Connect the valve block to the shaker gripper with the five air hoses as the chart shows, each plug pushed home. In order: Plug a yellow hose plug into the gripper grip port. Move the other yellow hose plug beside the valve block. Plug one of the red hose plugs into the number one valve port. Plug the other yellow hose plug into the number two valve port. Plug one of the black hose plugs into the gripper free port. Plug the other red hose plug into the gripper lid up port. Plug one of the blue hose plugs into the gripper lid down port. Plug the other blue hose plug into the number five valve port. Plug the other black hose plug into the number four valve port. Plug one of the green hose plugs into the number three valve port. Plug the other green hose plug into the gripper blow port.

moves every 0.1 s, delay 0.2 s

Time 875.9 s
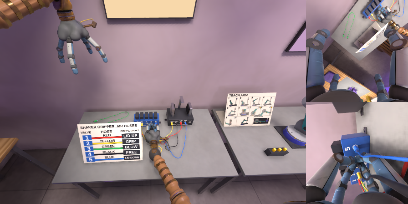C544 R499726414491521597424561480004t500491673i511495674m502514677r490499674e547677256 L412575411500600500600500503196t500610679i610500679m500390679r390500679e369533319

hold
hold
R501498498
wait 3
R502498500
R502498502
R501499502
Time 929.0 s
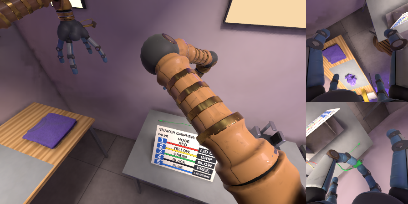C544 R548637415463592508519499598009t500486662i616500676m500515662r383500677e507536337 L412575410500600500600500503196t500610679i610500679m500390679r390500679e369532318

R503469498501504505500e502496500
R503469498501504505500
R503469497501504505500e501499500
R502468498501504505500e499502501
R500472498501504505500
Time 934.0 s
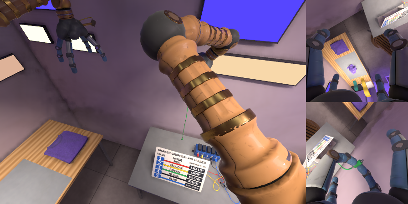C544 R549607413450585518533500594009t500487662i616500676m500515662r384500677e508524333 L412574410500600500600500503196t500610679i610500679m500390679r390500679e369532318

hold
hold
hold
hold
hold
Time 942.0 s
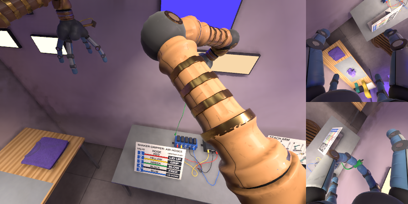C544 R549607413449585517533500594009t500486662i616500676m500515662r384500677e508524333 L412574410500600500600500503196t500610679i610500679m500390679r390500679e369532318

B491486490
B491486490
B491486489
B491486489
B491486490
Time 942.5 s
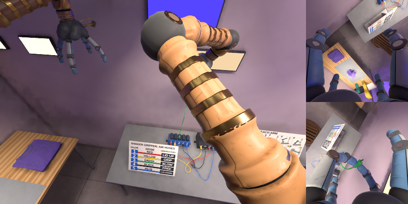C544 R549607413449585517533500594009t500486662i616500676m500515662r384500677e507524333 L412574410500600500600500503196t500610679i610500679m500390679r390500679e367532318

B491486490
B491486489
B491486489
B491486490
B491486490
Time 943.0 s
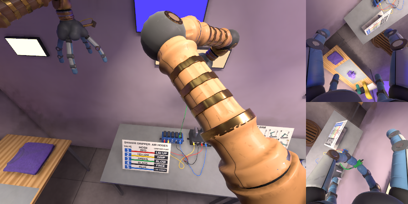C544 R549607413449584517533500594009t500486662i616500676m500515662r384500677e507524333 L412574410500600500600500503196t500610679i610500679m500390679r390500679e367532318

B491486490
B491487491
B491487491
B492487490
Rt500504497m500494496 B492487491
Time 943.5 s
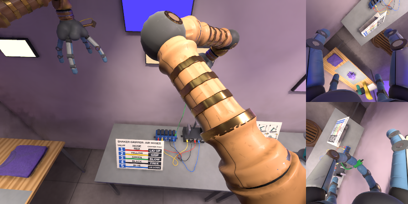C544 R549607413449584517533500594009t500486662i616500676m500515662r384500677e508524333 L412574410500600500600500503196t500610679i610500679m500390679r390500679e368532318

B492488492
B493489492
B493489491
B493489492
B493490493
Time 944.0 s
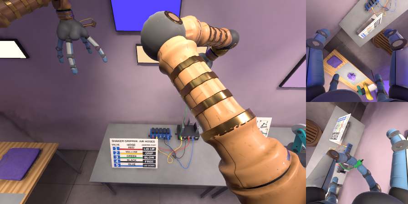C544 R549607414449584517533500594009t500486662i616500676m500515662r384500677e507524333 L412574410500600500600500503196t500610679i610500679m500390679r390500679e367532318

B494490493
B494490493
B494491493
B495492494
B495493494
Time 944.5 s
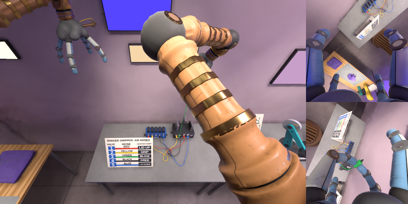C544 R549607413449584517533500594009t500486662i616500676m500515662r384500677e507524333 L412574410500600500600500503196t500610679i610500679m500390679r390500679e368532318

B495493495
B496493495
B497494496
B497495496
B497496497
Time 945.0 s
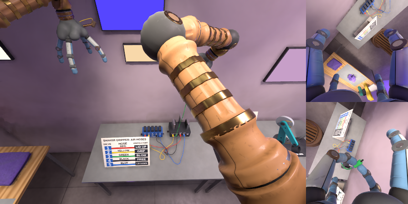C544 R549607414449585517533500594009t500486662i616500676m500515662r384500677e508524333 L412574410500600500600500503196t500610679i610500679m500390679r390500679e368532318

B497496497
B498497498
B498497498
R501499498
hold
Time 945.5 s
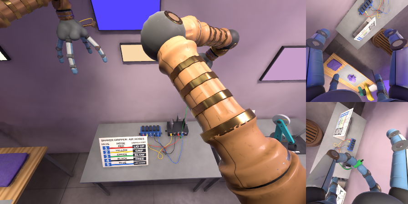C544 R549607413449584517533500594009t500486662i616500676m500515662r384500677e508524333 L412574410500600500600500503196t500610679i610500679m500390679r390500679e368532318

hold
hold
hold
hold
hold
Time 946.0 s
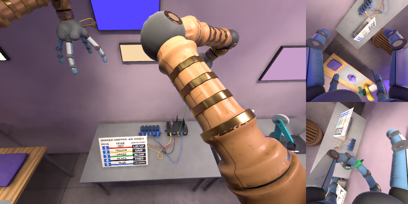C544 R549607413449585517533500594009t500486662i616500676m500515662r384500677e508524333 L412574410500600500600500503196t500610679i610500679m500390679r390500679e369532318

hold
hold
hold
hold
hold
